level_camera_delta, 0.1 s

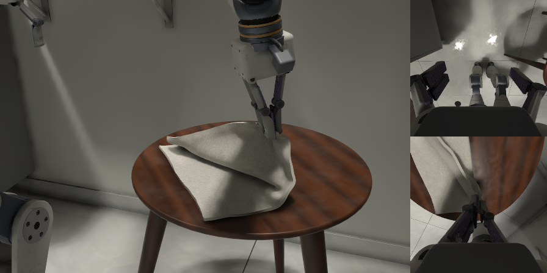R 102 291 691, 15 99 4, 95 -15 27, 4. L -421 222 1003, 0 100 0, 94 0 -34, 120. Camera 874, -1 41 91, 100 2 0

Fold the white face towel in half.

R483508485501500497499 L500500500
